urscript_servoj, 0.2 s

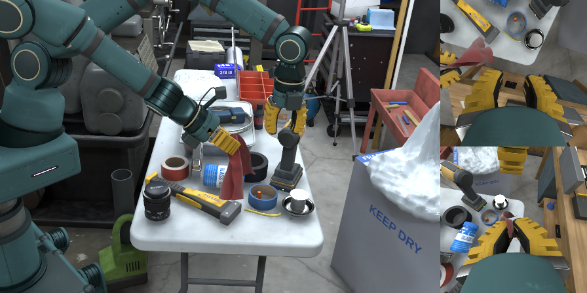R joints -56 68 -4 81 -121 10 104, 488 417 255, 50 60 -62, 84 -50 19, 0. L joints 29 35 -1 72 -19 65 -60, 556 518 296, 0 0 -100, 61 80 0, 36. Torso joints 105. Camera 1095 -239 772, -60 62 -51, 70 72 4
servoj([-0.9793, 1.1902, -0.0662, 1.4163, -2.1071, 0.1826, 1.8095]) # right
rq_move(254) # right
servoj([0.5071, 0.6037, -0.0092, 1.2526, -0.3332, 1.1334, -1.0461]) # left
rq_move(149) # left
set_torso([0.105])

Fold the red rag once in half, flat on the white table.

servoj([-1.2137, 1.2494, -0.4399, 1.3697, -1.9125, -0.0901, 1.8500]) # right
servoj([0.5217, 0.6090, 0.0131, 1.2477, -0.3485, 1.1353, -1.1515]) # left
rq_move(154) # left
